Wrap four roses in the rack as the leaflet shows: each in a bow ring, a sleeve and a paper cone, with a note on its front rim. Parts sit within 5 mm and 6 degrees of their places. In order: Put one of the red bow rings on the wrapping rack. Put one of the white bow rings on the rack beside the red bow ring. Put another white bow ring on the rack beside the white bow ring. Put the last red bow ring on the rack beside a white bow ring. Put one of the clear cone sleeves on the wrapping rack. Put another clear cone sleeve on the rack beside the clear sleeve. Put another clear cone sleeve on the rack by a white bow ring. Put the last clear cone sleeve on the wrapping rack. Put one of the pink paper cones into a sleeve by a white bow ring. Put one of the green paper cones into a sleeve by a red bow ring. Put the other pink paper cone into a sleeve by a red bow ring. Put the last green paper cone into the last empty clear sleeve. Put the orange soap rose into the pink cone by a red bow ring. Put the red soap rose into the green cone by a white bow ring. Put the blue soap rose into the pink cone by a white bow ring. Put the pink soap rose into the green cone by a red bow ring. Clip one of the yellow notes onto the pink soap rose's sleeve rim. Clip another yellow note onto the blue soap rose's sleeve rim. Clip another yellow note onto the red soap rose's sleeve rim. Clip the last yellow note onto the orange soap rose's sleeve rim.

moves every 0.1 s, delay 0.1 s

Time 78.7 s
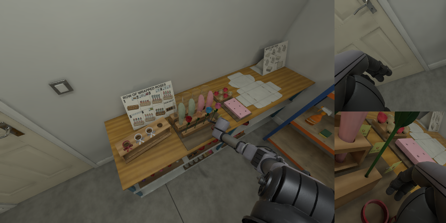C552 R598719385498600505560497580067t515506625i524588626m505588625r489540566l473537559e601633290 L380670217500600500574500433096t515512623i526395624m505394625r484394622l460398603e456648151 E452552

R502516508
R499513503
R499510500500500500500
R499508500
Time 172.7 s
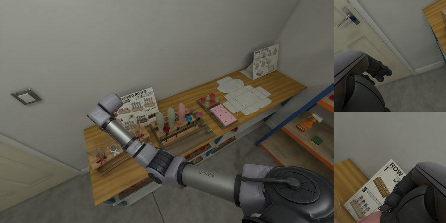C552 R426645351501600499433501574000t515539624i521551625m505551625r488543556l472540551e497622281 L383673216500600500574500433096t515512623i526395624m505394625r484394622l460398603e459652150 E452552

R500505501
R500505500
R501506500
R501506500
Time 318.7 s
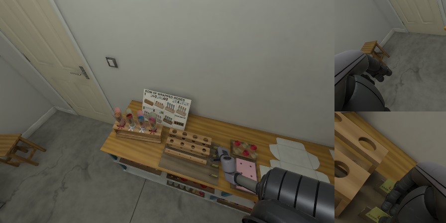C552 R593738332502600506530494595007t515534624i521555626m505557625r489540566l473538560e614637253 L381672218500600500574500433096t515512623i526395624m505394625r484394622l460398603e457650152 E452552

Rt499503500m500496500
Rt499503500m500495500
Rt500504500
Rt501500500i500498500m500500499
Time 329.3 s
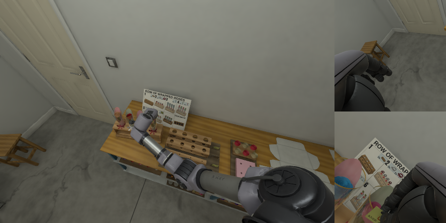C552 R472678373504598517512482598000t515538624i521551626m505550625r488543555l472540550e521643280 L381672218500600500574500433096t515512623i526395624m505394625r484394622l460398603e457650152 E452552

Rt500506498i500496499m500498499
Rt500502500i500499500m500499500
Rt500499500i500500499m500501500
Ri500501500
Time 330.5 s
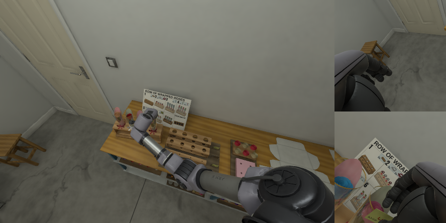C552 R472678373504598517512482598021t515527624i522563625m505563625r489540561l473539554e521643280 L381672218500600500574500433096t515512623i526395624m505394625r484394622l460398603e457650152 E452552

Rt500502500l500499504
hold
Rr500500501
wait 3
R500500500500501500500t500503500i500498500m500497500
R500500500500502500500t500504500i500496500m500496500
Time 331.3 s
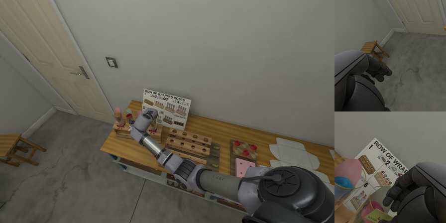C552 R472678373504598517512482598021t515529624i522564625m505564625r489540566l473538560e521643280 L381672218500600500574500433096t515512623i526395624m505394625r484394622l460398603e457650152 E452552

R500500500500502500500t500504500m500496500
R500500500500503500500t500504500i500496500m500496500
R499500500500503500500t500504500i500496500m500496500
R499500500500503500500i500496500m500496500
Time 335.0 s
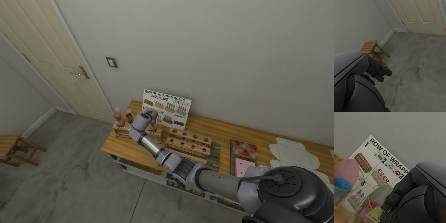C552 R472678373505598517518482597000t516539625i521553626m505552625r489540562l473538557e520642281 L381672218500600500574500433096t515512623i526395624m505394625r484394622l460398603e457650152 E452552

Rt500502499i500498499m500499500
Rt500501500i500499500m500499500
Rt500499500i500501500m500501500
Ri500501500
Rt500499500i500502500m500502500
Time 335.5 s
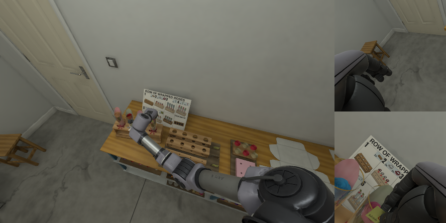C552 R472678373505598517518482597000t515538625i521553626m505552626r489540562l473538557e520642281 L381672218500600500574500433096t515512623i526395624m505394625r484394622l460398603e457650152 E452552

Rt500499500
Rt500496500i500504500m500504500
Rt500493500i501508500m500507500r500500502l500500501
Rt500491500i501510500m500510500r500500503l500500502
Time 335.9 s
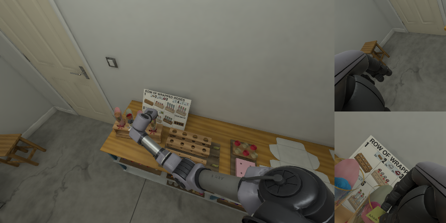C552 R472678373505598517518482597006t515536625i521557626m505556625r489540562l473538557e520642281 L381672218500600500574500433096t515512623i526395624m505394625r484394622l460398603e457650152 E452552

Rt500494500i501507500r500500503l500500502
hold
Rm500501500r500500501l500500501
hold
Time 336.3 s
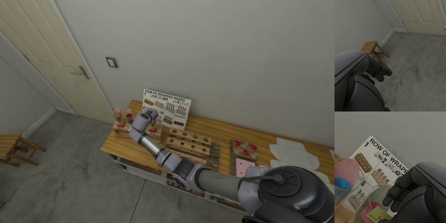C552 R472678373505598517518482597022t515528625i522565626m505565625r489540566l473538559e520642281 L381672218500600500574500433096t515512623i526395624m505394625r484394622l460398603e457650152 E452552

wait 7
R500500500500499500500t500504500i500495500m500497500
R500500500500497500500t500506500i499493500m500495500
R501500500500496500500t500506500i499493500m500495500
R501500500500497501500t500506500i499493500m500494500
R500500500500497501500t500506500i499493500m500494500
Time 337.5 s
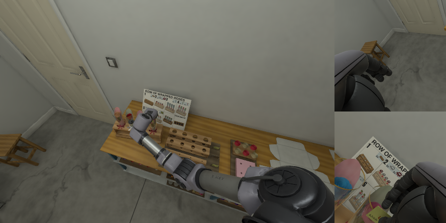C552 R472678373505598517514482597011t515534625i521559626m505560626r489540566l473538559e521643280 L381672218500600500574500433096t515512623i526395624m505394625r484394622l460398603e457650152 E452552

R500500500500497500500t500506500i499493499m500494500
Rt500506500m500494500
Rt500504499i500495499m500498499
Rr500500499l500500499
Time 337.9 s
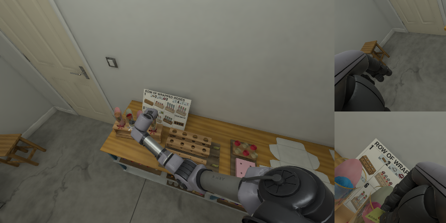C552 R472678373504598517511482598000t515539625i521552626m505554626r489540566l473538559e522643280 L381672218500600500574500433096t515512623i526395624m505394625r484394622l460398603e457650152 E452552

R500500500m500500499r500500498l500500498
Ri500497499r500500497
hold
hold
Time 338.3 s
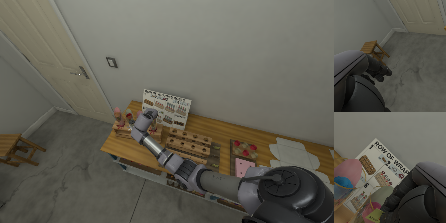C552 R472678373504598517511482598000t515539625i521551626m505554625r489540564l473538558e522643280 L381672218500600500574500433096t515512623i526395624m505394625r484394622l460398603e457650152 E452552

hold
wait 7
R500500500500501500500
R500500500500504500500
R499500501500506500500
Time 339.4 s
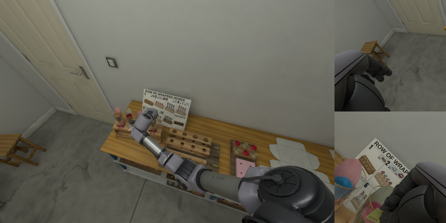C552 R472678373504598517512482598000t515539625i521552626m505554625r489540563l473538557e521643280 L381672218500600500574500433096t515512623i526395624m505394625r484394622l460398603e457650152 E452552

R499500501500506500500
R500500500500506500500
R500500500500507500500
R499500500500506500500
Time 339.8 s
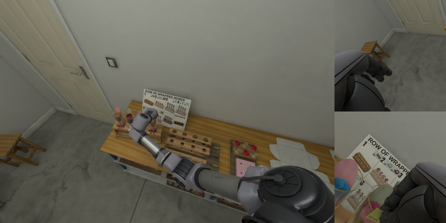C552 R472678374505598517522482596000t515539625i521551626m505554625r489540563l473538557e519642281 L381672218500600500574500433096t515512623i526395624m505394625r484394622l460398603e457650152 E452552

R499500500500505500500
R500500500
hold
hold
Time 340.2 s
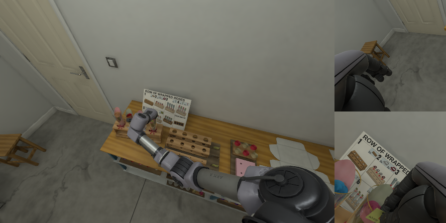C552 R472678374506598517527482595000t515539625i521551626m505554625r489540563l473538557e517640282 L381672218500600500574500433096t515512623i526395624m505394625r484394622l460398603e457650152 E452552

Rt501502499i500499500
Rt500499500i500499500m500499500
Ri500501500m500501500
hold
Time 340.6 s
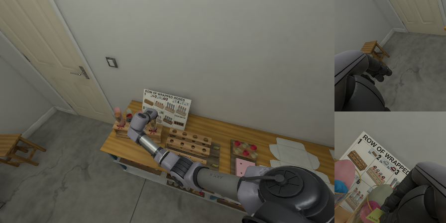C552 R472678374506598517527482595000t515538625i521552626m505554625r489540563l473538557e517640282 L381672218500600500574500433096t515512623i526395624m505394625r484394622l460398603e457650152 E452552

Rt500499500i500502500m500502500
Ri500502500m500502500
Rt500496500i501505500m500505500
Rt500494500i501511501m500508500r500500502l500500501
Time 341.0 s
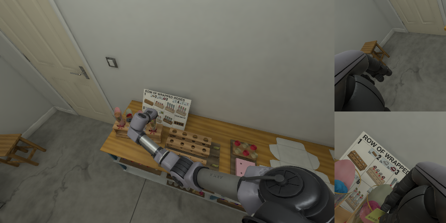C552 R472678374506598517527482595004t515537625i521554626m505556625r489540563l473538557e517640282 L381672218500600500574500433096t515512623i526395624m505394625r484394622l460398603e457650152 E452552

Rt500492499i501512500m500509500r500500503
Rt500495499i501507499l500500502
Ri500502499m500502500
hold
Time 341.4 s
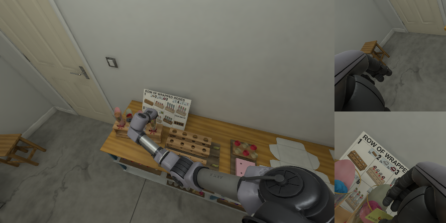C552 R472678374506598517527482595021t515529624i522565625m505565625r489540565l473538560e517640282 L381672218500600500574500433096t515512623i526395624m505394625r484394622l460398603e457650152 E452552

Rm500499500
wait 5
R500495500
R500491499
R500488499
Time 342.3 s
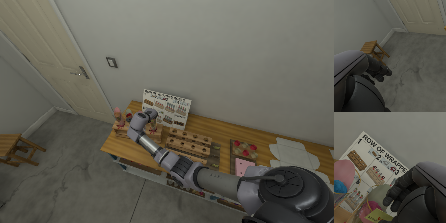C552 R472676374506598517527482595021t515529624i522565625m505565625r489540565l473538560e517640282 L381672218500600500574500433096t515512623i526395624m505394625r484394622l460398603e457650152 E452552

R500486498
R502485497
R505486495
R513490489
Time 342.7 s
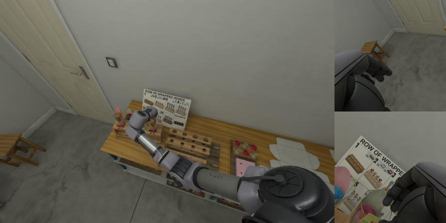C552 R472671373506598517527482595021t515529624i522565625m505565625r489540565l473538560e517640281 L381672218500600500574500433096t515512623i526395624m505394625r484394622l460398603e457650152 E452552

R521494484499500500500
R527496480
R531496478499501500500
R534500477
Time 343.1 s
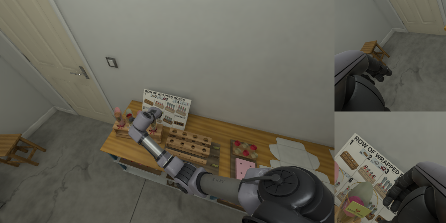C552 R480668366506599516527483595021t515529624i522565625m505565625r489540566l473538560e523645276 L381672218500600500574500433096t515512623i526395624m505394625r484394622l460398603e457650152 E452552

R537505478499500500500
R539510480498500500500
R541514481
R542517481499501500500
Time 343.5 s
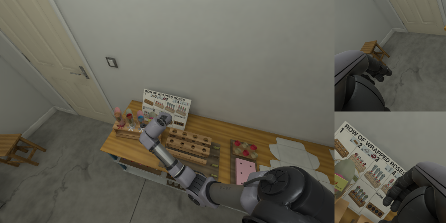C552 R496669357505599515527484595021t515529624i522565625m505565625r489540566l473538560e535652267 L381672218500600500574500433096t515512623i526395624m505394625r484394622l460398603e457650152 E452552

R541518481499501500500
R541517481499500500500
R541517481498500501500
R542517481
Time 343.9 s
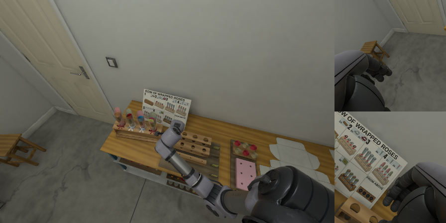C552 R516677347505599513528486595021t515529624i522565625m505565625r489540566l473538560e559657256 L381672218500600500574500433096t515512623i526395624m505394625r484394622l460398603e457650152 E452552

R543517481499501500500
R542517481499501500500
R542517481
R541517482499500500500
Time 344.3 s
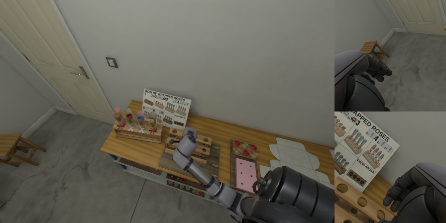C552 R532684340504599511529488595021t515529624i522565625m505565625r489540566l473538560e576655251 L381672218500600500574500433096t515512623i526395624m505394625r484394622l460398603e457650152 E452552

R542517481
R541517482499500501500
R541518482498501501500
R542518482
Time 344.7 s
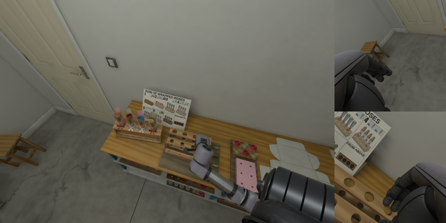C552 R549691332503599510529489595021t515529624i522565625m505565625r489540566l473538560e599647245 L381672218500600500574500433096t515512623i526395624m505394625r484394622l460398603e457650152 E452552

R542518481499500500500
R541520481499500500500
R538522483
R533525485499500501500
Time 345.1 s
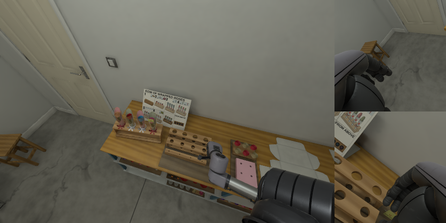C552 R567699324503600508530491595021t515529624i522565625m505565625r489540566l473538560e618633243 L381672218500600500574500433096t515512623i526395624m505394625r484394622l460398603e457650152 E452552

R530529487
R525533490499501500500
R519535494499501500500
R514535496499500501500
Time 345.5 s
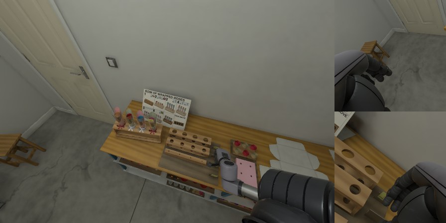C552 R581714318502600507531493595021t515529624i522565625m505565625r489540566l473538560e623628241 L381672218500600500574500433096t515512623i526395624m505394625r484394622l460398603e457650152 E452552

R514535496
R510531497
R507526498
R504521499
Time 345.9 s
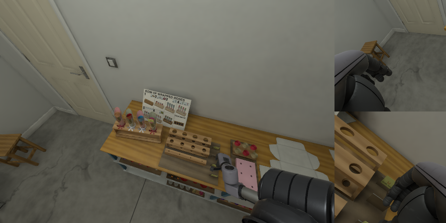C552 R586728316502600506530493595021t515529624i522565625m505565625r489540566l473538560e618632240 L381672218500600500574500433096t515512623i526395624m505394625r484394622l460398603e457650152 E452552

R502517500
R501512500
R500510500499500500500
R500509500
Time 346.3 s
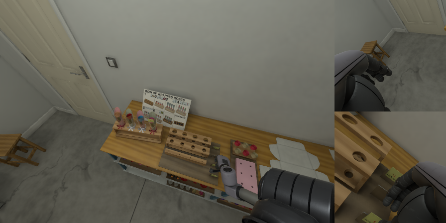C552 R587735316502600506530494595021t515529624i522565625m505565625r489540566l473538560e615636240 L381672218500600500574500433096t515512623i526395624m505394625r484394622l460398603e457650152 E452552

R500508500
R500505500
hold
hold
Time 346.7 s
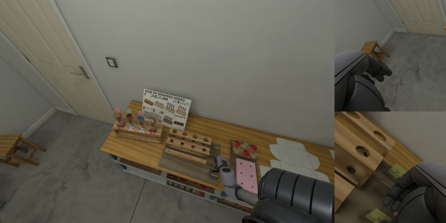C552 R587738316502600506530494595021t515529624i522565625m505565625r489540566l473538560e614637241 L381672218500600500574500433096t515512623i526395624m505394625r484394622l460398603e457650152 E452552

hold
R500501498t500503500i500496500m500496500
R500502497t500504500i500495500m500495500
R500502498t500504500i499494500m500495500
Rt500504500i499494500m500495500
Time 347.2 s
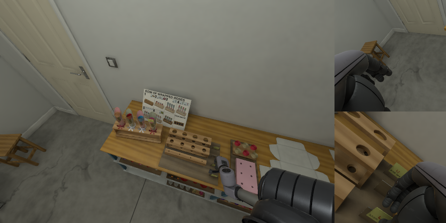C552 R587738315502600505530494595014t515532624i522561626m505561625r489540566l473538560e613637240 L381672218500600500574500433096t515512623i526395624m505394625r484394622l460398603e457650152 E452552

Rt500504500i499494500m500495500
Rt500504500i499494500m500495500
Rt500504501i499494500m500494500
Rt500504500
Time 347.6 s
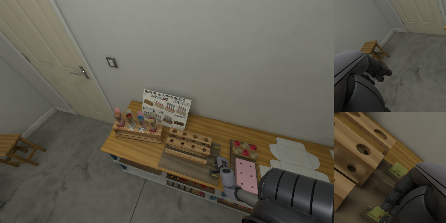C552 R587738315502600506530494595004t515536624i521555626m505555626r489540566l473538560e613637240 L381672218500600500574500433096t515512623i526395624m505394625r484394622l460398603e457650152 E452552

Rt500505500
Rt501504499i500496499m500498499
Rt501504498r500500499l500500498
Rt501505498i500495498m500496498r500500497
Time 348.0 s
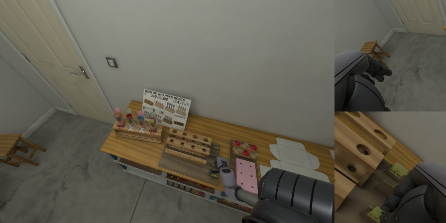C552 R587738315502600506530494595000t515539625i521551626m505552626r489540566l473538560e613637240 L381672218500600500574500433096t515512623i526395624m505394625r484394622l460398603e457650152 E452552

Rt500505499l500500498
Ri500497499m500497499l500501498
hold
hold
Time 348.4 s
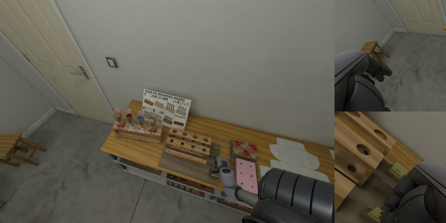C552 R587738315502600506530494595000t515539625i521550626m505551625r489540563l473538556e613637240 L381672218500600500574500433096t515512623i526395624m505394625r484394622l460398603e457650152 E452552

hold
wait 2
R500497500r500501499
R500494499
R500491500
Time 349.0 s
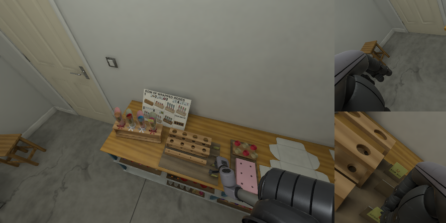C552 R587738315502600506530494595000t515539625i521550626m505551626r489541562l473539556e614637240 L381672218500600500574500433096t515512623i526395624m505394625r484394622l460398603e457650152 E452552

R500491500
R500491500
R501491500
R500489500
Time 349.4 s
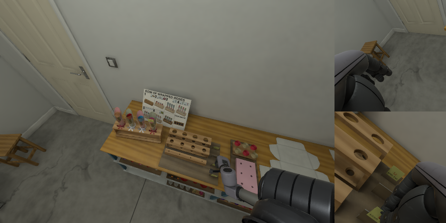C552 R587733315502600505530494595000t515539625i521550626m505551625r489541562l473539556e617634240 L381672218500600500574500433096t515512623i526395624m505394625r484394622l460398603e457650152 E452552

R498486501
R496482501
R493477503
R490470503
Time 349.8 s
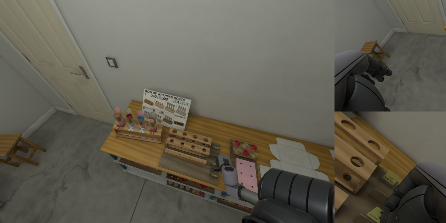C552 R586728315502600505530494595000t515539625i521550626m505550625r489541562l473539556e619632239 L381672218500600500574500433096t515512623i526395624m505394625r484394622l460398603e457650152 E452552

R488466503500499500500
R485465505
R480465507500498500500
R476468509
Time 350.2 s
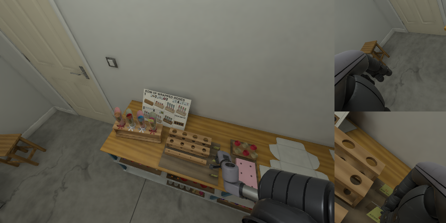C552 R580712318501600506529494595000t515539625i521550626m505550625r489541562l473539556e624626242 L381672218500600500574500433096t515512623i526395624m505394625r484394622l460398603e457650152 E452552

R471471511501499499500
R465475514501499499500
R461478515500499500500
R459481517500498500500
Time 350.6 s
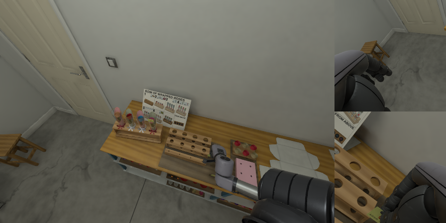C552 R569701322502600506528493596000t515539625i521550626m505550625r489541562l473539556e620631243 L381672218500600500574500433096t515512623i526395624m505394625r484394622l460398603e457650152 E452552

R458484518
R456485518500499500500
R456484518500499500500
R457484518500498500500
